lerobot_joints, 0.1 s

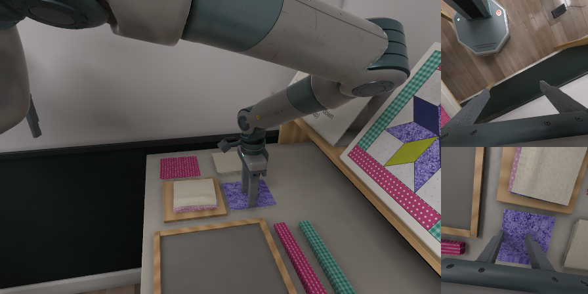R joints 59 61 -103 99 -116 54 -63, 473 -422 17, 1 0 -100, 93 36 1, 54. L joints 25 43 -34 128 55 -115 54, 443 276 194, 0 0 -100, 0 100 0, 128. Torso joints 859. Base. Camera -222 -438 598, 85 13 -51, 15 -99 1
{"right_j1.pos": 59.3, "right_j2.pos": 60.8, "right_j3.pos": -103.4, "right_j4.pos": 98.7, "right_j5.pos": -115.5, "right_j6.pos": 53.6, "right_j7.pos": -62.5, "right_grip.pos": 42, "left_j1.pos": 25.5, "left_j2.pos": 42.7, "left_j3.pos": -34.0, "left_j4.pos": 127.6, "left_j5.pos": 55.3, "left_j6.pos": -114.6, "left_j7.pos": 54.5, "left_grip.pos": 100, "t1.pos": 858.6, "forward.pos": 0.0, "left.pos": 0.0, "turn_left.pos": 0.0}

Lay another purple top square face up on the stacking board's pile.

{"right_j1.pos": 59.4, "right_j2.pos": 60.8, "right_j3.pos": -103.4, "right_j4.pos": 98.5, "right_j5.pos": -115.3, "right_j6.pos": 53.6, "right_j7.pos": -62.8, "right_grip.pos": 34, "left_j1.pos": 25.5, "left_j2.pos": 42.7, "left_j3.pos": -34.0, "left_j4.pos": 127.6, "left_j5.pos": 55.3, "left_j6.pos": -114.6, "left_j7.pos": 54.4, "left_grip.pos": 100, "t1.pos": 858.6, "forward.pos": 0.0, "left.pos": 0.0, "turn_left.pos": 0.0}
